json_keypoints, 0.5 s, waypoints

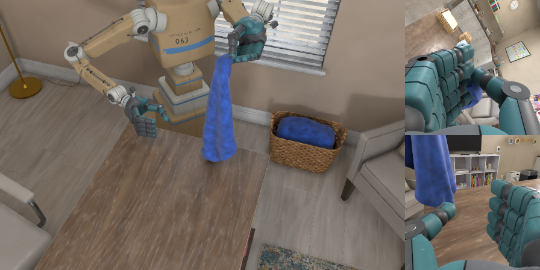R 581 -384 944, 92 39 -4, 39 -92 1, 55, tips 0 -42 180, 43 39 183, 14 39 183, -14 39 183, -43 39 183. L 762 -127 1326, 59 -79 -18, -31 -42 85, 0, tips 0 11 180, 43 -8 184, 14 -8 184, -14 -8 184, -43 -8 184. Camera 1728 -751 2145, -61 31 -73, 45 89 0
{"right": {"points": [470.8, -430.5, 947.8, 566.8, -349.4, 943.2, 595.8, -418.5, 943.8], "thumb": [0.0, -42.0, 180.3], "index": [42.7, 38.8, 183.5], "middle": [14.2, 38.8, 183.5], "ring": [-14.2, 38.8, 183.5], "little": [-42.7, 38.8, 183.5]}, "left": {"points": [691.6, -32.2, 1347.1, 759.3, -131.0, 1334.5, 765.4, -122.6, 1317.4], "thumb": [0.0, 10.6, 180.4], "index": [42.7, -8.0, 183.7], "middle": [14.2, -7.9, 183.6], "ring": [-14.2, -8.1, 183.7], "little": [-42.7, -7.9, 183.6]}}

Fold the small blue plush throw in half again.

{"right": {"points": [470.9, -430.4, 947.9, 566.9, -349.5, 943.2, 595.9, -418.4, 943.8], "thumb": [0.0, -42.1, 180.4], "index": [42.7, 38.4, 184.0], "middle": [14.2, 38.4, 184.0], "ring": [-14.2, 38.4, 184.0], "little": [-42.7, 38.4, 184.0]}, "left": {"points": [691.7, -32.2, 1347.2, 759.3, -131.0, 1334.6, 765.4, -122.6, 1317.5], "thumb": [0.0, -14.0, 167.4], "index": [42.7, 2.4, 179.2], "middle": [14.2, 2.5, 179.2], "ring": [-14.2, 2.4, 179.2], "little": [-42.7, 2.5, 179.2]}}
